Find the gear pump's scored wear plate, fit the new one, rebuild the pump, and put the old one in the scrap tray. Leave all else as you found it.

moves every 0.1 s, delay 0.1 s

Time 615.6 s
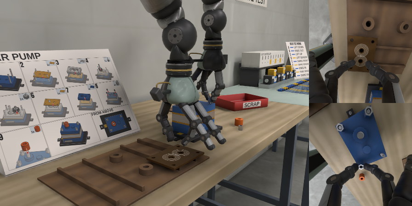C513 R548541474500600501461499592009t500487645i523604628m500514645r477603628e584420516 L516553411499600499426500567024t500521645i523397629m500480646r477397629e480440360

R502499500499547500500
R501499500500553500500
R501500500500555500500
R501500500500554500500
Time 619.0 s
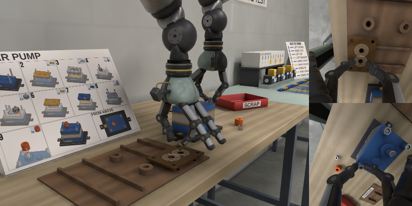C513 R547542474499600501400499508012t500486647i523604628m500515645r477603628e594440522 L516553411499600499426500567024t500521645i523397629m500480646r477397629e480440360

R501500500500494500500t500498500m500500499
R501500500500487500500t500496500m500502500
R502499500500469500500t500493499m500507500
R502499500500452500500t500493498i500499501m500508501e495487499
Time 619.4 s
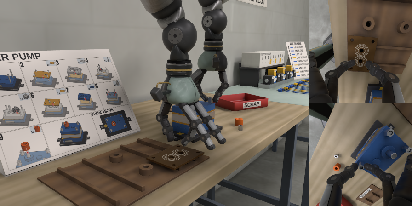C513 R547542474499600500400499492016t500484647i523604628m500517645r477603628e594439522 L516553411499600499426500567024t500521645i523397629m500480646r477397629e480440360

R501499500500445500500t500496498m500505501r500499501
R500499500500445500500m500501501
R500498501500444501500m500499501e494486497
R500498501500445501500m500498500
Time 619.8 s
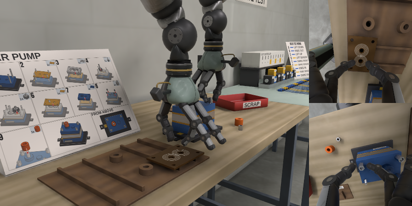C513 R547542473499600500438499421026t500479645i523603629m500523646r477603629e591433521 L516553411499600499426500567024t500521645i523397629m500480646r477397629e480440360

R500499500501444500500m500497500e491485494
R501500499501444500500m500497500
R501499500500443500500t500501500e493484495
R501499500500444500500
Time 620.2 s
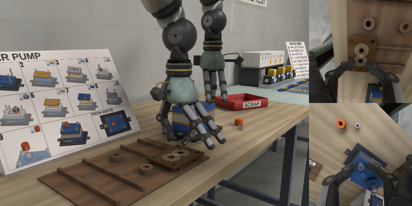C513 R547542473499600500520500402023t500479645i523603629m500520647r477603629e588426519 L516553411499600499426500567024t500521645i523397629m500480646r477397629e480440360

R501499500500445500500e491484492
R501499499500445500500e495490496
R501500499500445501500e499499499
R502500500500445501500e502503502
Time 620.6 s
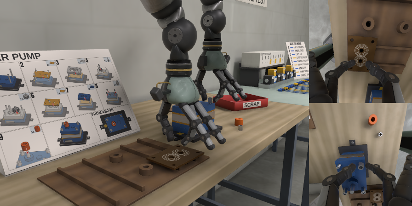C513 R547542473500600499586500450022t500480645i523603629m500519647r477602629e585422517 L515553411499600499426500567024t500521645i523397629m500480646r477397629e480440360

R502499500500444500500
R502499500501444500500e498501498
R501500499501444501500
R501500499500445500500e501501502
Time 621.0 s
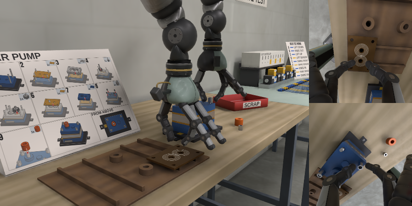C513 R548542473500600500595500533022t500480645i523603629m500519647r477602629e585421516 L516553411499600499426500567024t500521645i523397629m500480646r477397629e480440360

R501498500500445500500e501502501
R502499500500444500500e501503501
R502499500500443500500
R502499500500444500500e499500499
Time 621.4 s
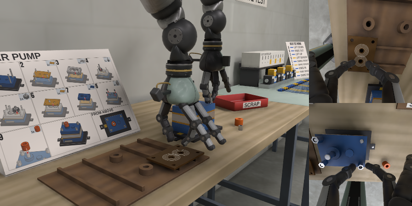C513 R548542473500600500538500593022t500480645i523603629m500519647r477602629e585421516 L516553411499600499426500567024t500521645i523397629m500480646r477397629e480440360

R502499500500445501500
R502499500500447501500
R501498500501461500500
R501499500501478500500
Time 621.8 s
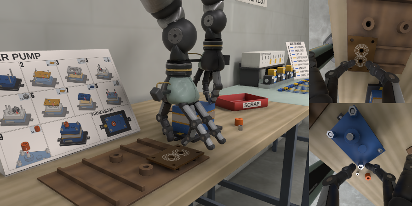C513 R548541474500600500460500592022t500480645i523603629m500519647r477602629e583418515 L516553411499600499426500567024t500521645i523397629m500480646r477397629e480440360

R501499500500491500500
hold
hold
Rt500507500i500501499m500496501r500501499
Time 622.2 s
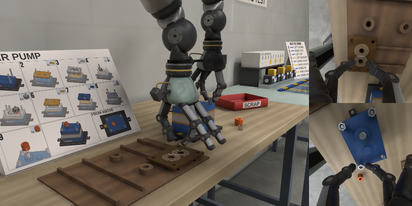C513 R547541474500600501449499586022t500480645i523603629m500519647r477602629e583417514 L516553411499600499426500567024t500521645i523397629m500480646r477397629e480440360

Rm500490497
hold
Rm500490496
Rt500503500m500491496
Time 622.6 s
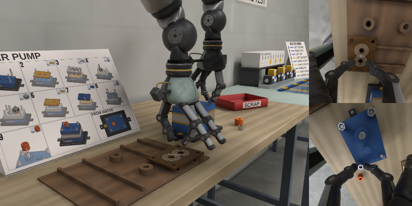C513 R547541474500600501449499586009t500485645i523604628m500513645r477603628e583417514 L516553411499600499426500567024t500521645i523397629m500480646r477397629e480440360

Rt500504500m500491496
Rt500506499
Rt500507499
Rt500507498
Rt500508497
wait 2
R502500500500508500500
R502500499500519500500
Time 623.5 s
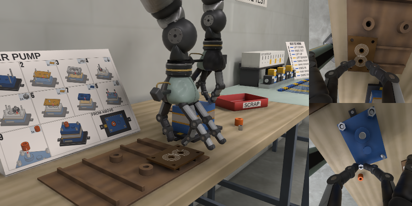C513 R548541474500600500449500586008t500487646i523604628m500513645r477603628e583418514 L516553411499600499426500567024t500521645i523397629m500480646r477397629e480440360

R502501499500534500500
R502501499499548500500
R502500499499554500500
R502500500500555500500
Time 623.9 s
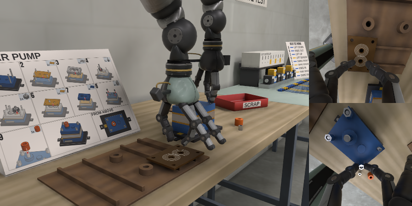C513 R548542473500600499507501600008t500488645i523604628m500514645r477603628e586424518 L515553411499600499426500567024t500521645i523397629m500480646r477397629e480440360

R502501500500555500500
R502501500500554500500
R503500500500555500500
R503500500500555500500e505512503
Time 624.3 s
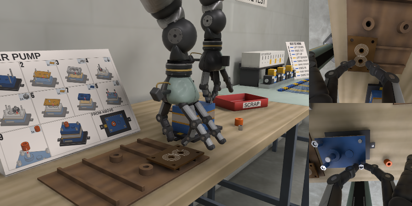C513 R548542473500600499579501562008t500488645i523604628m500514645r477603628e590431520 L516553411499600499426500567024t500521645i523397629m500480646r477397629e480440360

R503500500500554500500
R503500501500555500500t500499499
R503500500499555499500
R503500500499554500500
